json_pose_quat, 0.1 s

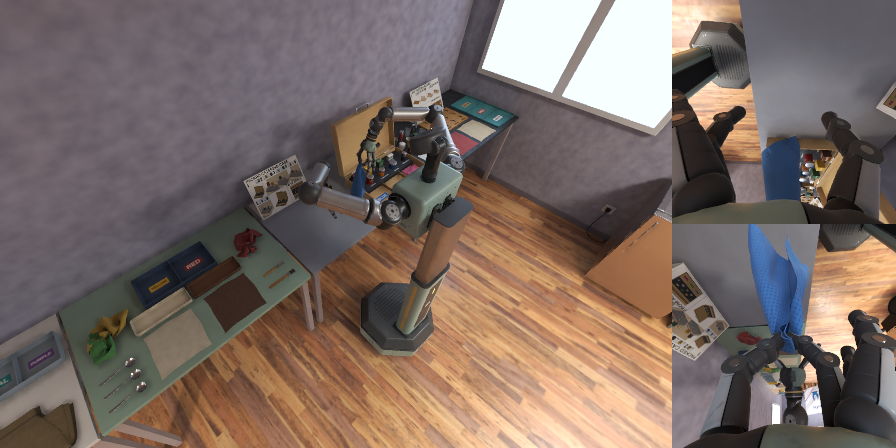R 520 -59 472, 0 42 -91, -100 -1 0, 0, tips 0 -7 145, 23 78 145, 0 6 148, -23 78 145. L 504 224 324, 0 -14 -99, 100 -1 0, 90, tips 0 55 145, 23 -102 129, 0 -53 147, -23 -103 129. Base. Camera -470 998 1618, 49 -42 -76, -66 -75 -1
{"right": {"position": [0.520, -0.059, 0.472], "rotation": [0.151, -0.696, 0.685, 0.153], "gripper": 0.000, "thumb": [0.000, -0.007, 0.145], "index": [0.023, 0.078, 0.145], "middle": [0.000, 0.006, 0.148], "ring": [-0.023, 0.078, 0.145]}, "left": {"position": [0.504, 0.224, 0.324], "rotation": [0.048, 0.709, 0.702, -0.050], "gripper": 0.090, "thumb": [0.000, 0.055, 0.145], "index": [0.023, -0.102, 0.129], "middle": [0.000, -0.053, 0.147], "ring": [-0.023, -0.103, 0.129]}, "base": [0.000, 0.000, 0.000]}

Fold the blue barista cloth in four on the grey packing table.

{"right": {"position": [0.520, -0.057, 0.472], "thumb": [0.000, 0.015, 0.132], "middle": [0.000, -0.028, 0.125]}, "left": {"position": [0.505, 0.225, 0.324], "thumb": [0.000, 0.054, 0.145]}}
